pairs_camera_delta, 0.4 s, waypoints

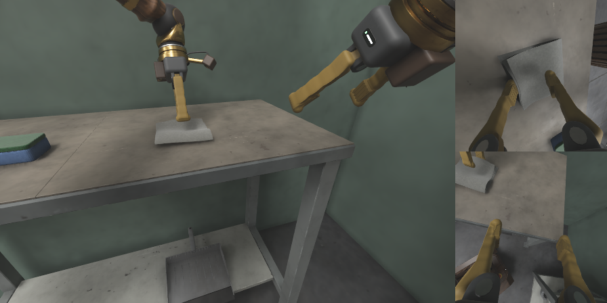R 156 -81 289, -20 32 93, 96 -14 26, 100. L -109 -86 455, 12 99 12, 27 8 -96, 51. Camera 1019, -1 -89 -46

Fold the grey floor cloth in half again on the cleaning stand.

R: position x=+0 y=+0 z=+0 rotation rx=+0.0 ry=+0.1 rz=+0.0 | L: position x=+2 y=-31 z=-20 rotation rx=+15.9 ry=-2.1 rz=+4.0 grip=+49
